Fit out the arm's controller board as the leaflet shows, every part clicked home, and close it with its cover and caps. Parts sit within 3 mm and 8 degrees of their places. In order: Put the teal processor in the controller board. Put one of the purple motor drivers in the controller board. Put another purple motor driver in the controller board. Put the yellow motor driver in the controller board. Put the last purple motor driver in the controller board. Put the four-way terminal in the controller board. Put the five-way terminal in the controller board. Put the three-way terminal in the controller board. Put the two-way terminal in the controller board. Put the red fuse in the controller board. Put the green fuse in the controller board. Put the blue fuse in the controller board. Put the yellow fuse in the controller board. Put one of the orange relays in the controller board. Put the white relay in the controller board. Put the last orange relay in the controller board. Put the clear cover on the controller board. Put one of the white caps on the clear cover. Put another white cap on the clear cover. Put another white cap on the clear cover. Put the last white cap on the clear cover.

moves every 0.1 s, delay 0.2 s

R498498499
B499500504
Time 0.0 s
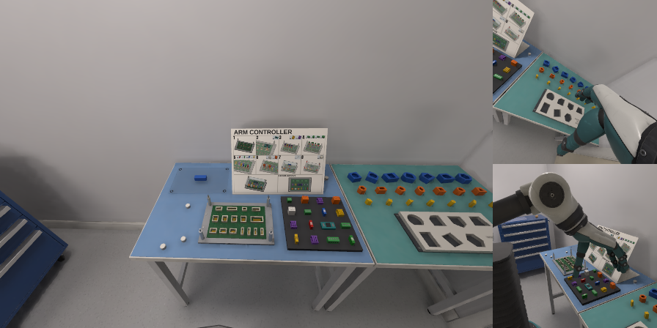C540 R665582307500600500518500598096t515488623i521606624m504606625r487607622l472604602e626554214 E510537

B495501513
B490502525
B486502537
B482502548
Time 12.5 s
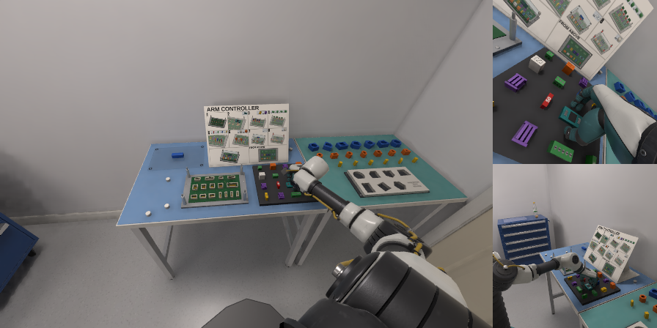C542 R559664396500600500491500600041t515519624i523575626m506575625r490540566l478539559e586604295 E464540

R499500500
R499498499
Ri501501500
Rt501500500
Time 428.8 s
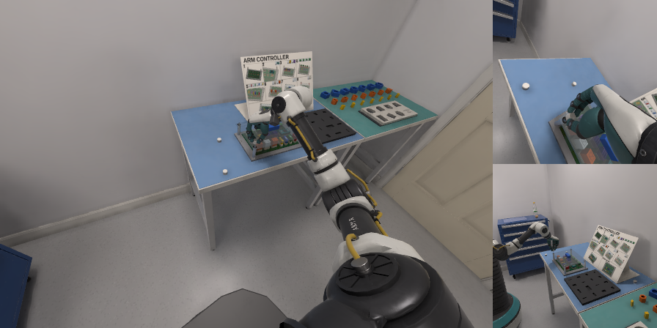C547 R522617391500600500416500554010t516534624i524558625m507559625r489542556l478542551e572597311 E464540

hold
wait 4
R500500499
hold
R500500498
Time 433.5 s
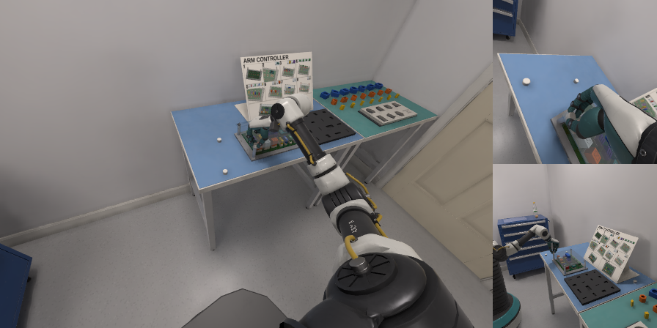C546 R522622392500600500416500554009t517534624i524559625m505557625r490543556l478542551e572599310 E464540

hold
hold
Rt499524490i497486494m500490495
Rt499508498i499495499m500496499
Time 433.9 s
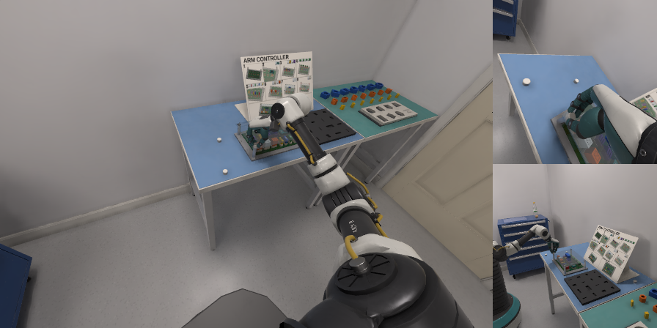C547 R522622391500600500416500554009t516534624i524559625m505558625r490543556l478542551e572598310 E464540

Rt500499500i500501500m500501500
Rt500497500i500503500m500503500
Rt500495500i500505500m500505500
Rt499490500i500511500m500512500r500498503l501498504
Ri499511500m501511500r500499503l500499503
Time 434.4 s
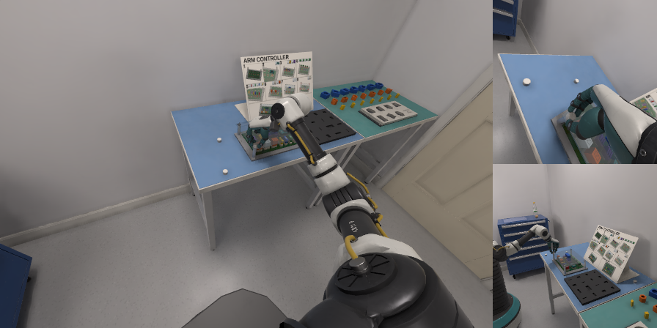C547 R522622391500600500416500554014t516532624i524561625m505560625r490543556l478542551e573598310 E464540

Rt499495500i499506500m501506500r500498506l501498506
Rt500499500i500501500
Ri500498500l500500502
Rt500501500r500500502l500500502
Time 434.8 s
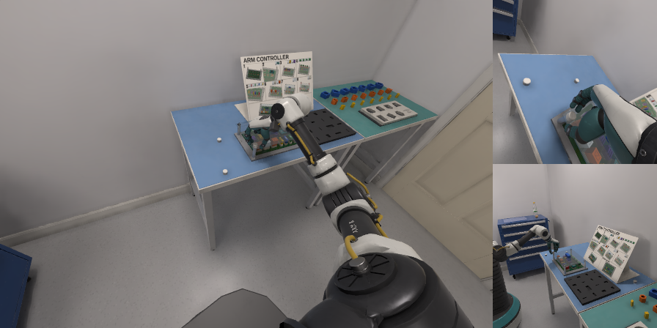C547 R522622391500600500416500554033t515523624i523572626m506571625r490541561l478540555e572598310 E464540

Rr500500502
hold
Rr500500502l500500502
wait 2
R500496499
R500493499l501500500
R500491499
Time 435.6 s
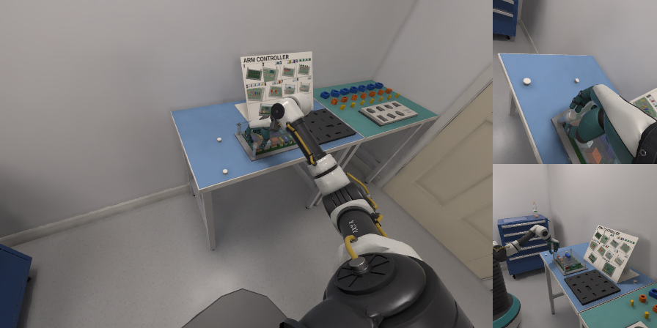C547 R522622391500600500416500554031t515524624i524570626m506570625r490541565l478539560e572598310 E464540

R499491499
R499491499
R500491498
R500491498
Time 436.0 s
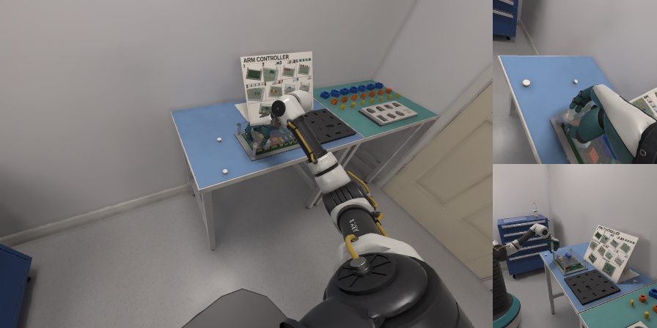C547 R522619391500600500416500554031t515524624i524570626m506570625r490541566l479539560e572598310 E464540

R498491497
R493493493
R487495489
R480498484
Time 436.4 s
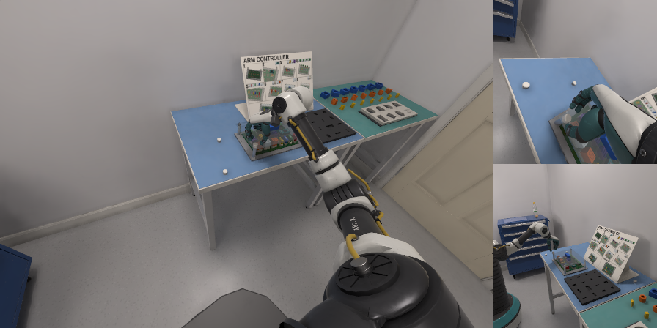C547 R521616391500600500416500554031t515524624i524570626m506570625r490541566l479539560e572597311 E464540

R475499481
R472501479
R472502479
R473504479
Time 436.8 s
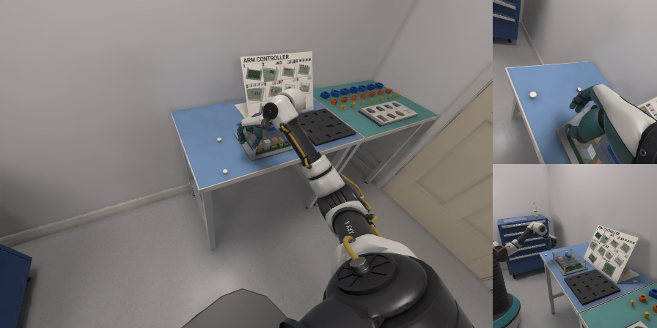C547 R513616385500600500416500554031t515524624i524570626m506570625r490541566l479539560e570600310 E464540

R475505480
R477510480
R480516480
R481519481
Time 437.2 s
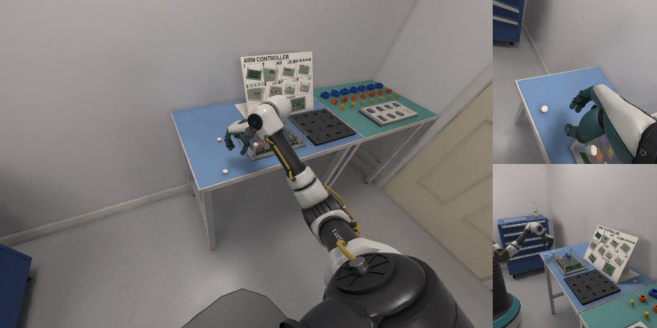C547 R502619377500600500416500554031t515524624i524570626m506570625r490541566l479539560e561608307 E464540

R482519482
R486519485
R492519490
R497514495
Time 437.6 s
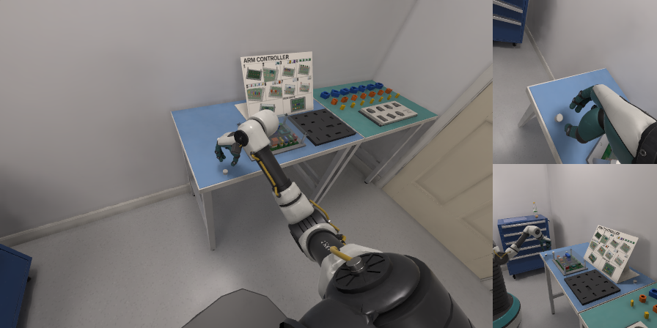C546 R495627370500600500416500554031t515524624i524570626m506570625r490541566l479539560e553616300 E464540

R499509498
R500504499
hold
hold
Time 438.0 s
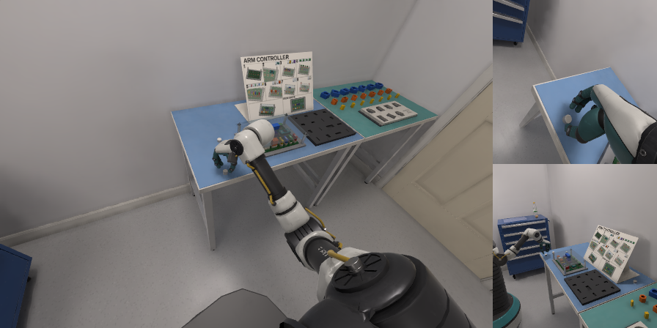C546 R494633368500600500416500554031t515524624i524570626m506570625r490541566l479539560e551620296 E464540

hold
R500499499
R500501499
R500504499
R499505499
R499506499
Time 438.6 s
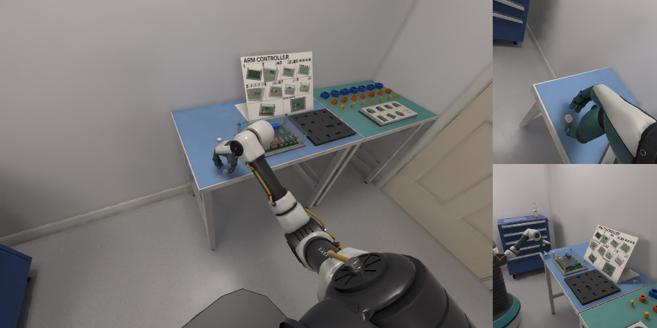C546 R494634368500600500416500554031t515524624i524570626m506570625r490541566l479539560e551620296 E464540

R499505499
R500504499
R500502499
hold
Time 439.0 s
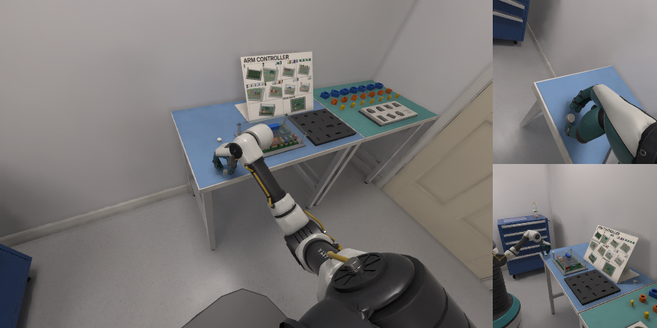C546 R493637369500600500416500554031t515524624i524570626m506570625r490541566l479539560e551621294 E464540

hold
hold
Rt500505500i500495500m500495500
hold
Ri500494500m500495500
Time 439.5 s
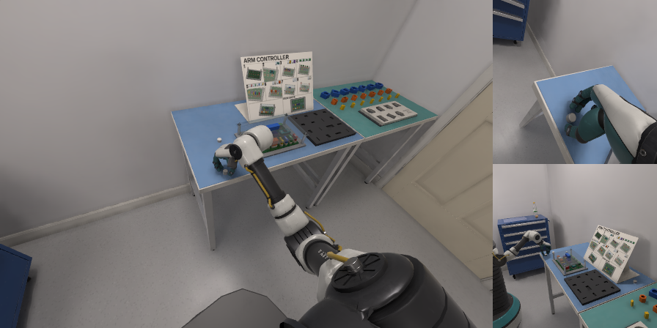C546 R494638369500600500416500554031t515524624i524570626m506570625r490541566l479539560e551621294 E464540

Rt500504500i500494500m500495500
Rt500504500i500494500m500495500
Ri500494500m500495500
Rt499504500i500494500m500495500
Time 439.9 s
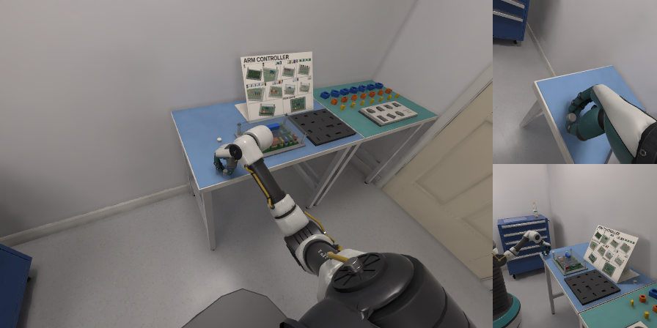C546 R494638369500600500416500554018t515530624i524562626m506563625r490541566l479539560e551621294 E464540

Rt499499500i500494500m500500499
Rt500505499i500497499m500497499
Rt502515495i499494497m500493497r500500498l500500498
Rt503521493i498493496m499491496r500500497
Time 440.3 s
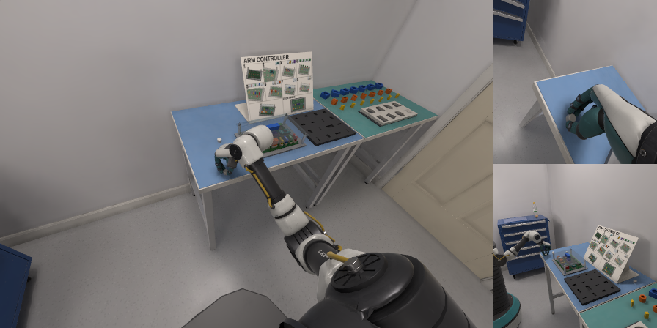C546 R494638369500600500416500554013t515530625i524556626m506560625r490541566l479539560e551621294 E464540

Rt502519494l501500497
Ri498492497m499490496r500500497
Rt501518494r500500497l501500498
Rt501511496i499495498m501493497l500500498
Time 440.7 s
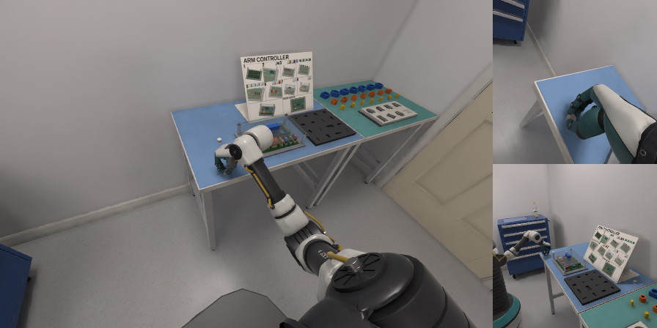C546 R494638369500600500416500554008t516534624i524555625m505559625r490541563l479539557e551621294 E464540

Rt500505498i499498499m501496498r500501497l500500498
Ri499499500r500501499l500501499
Rt500506499r500500501l500501500
hold
Rl500500501
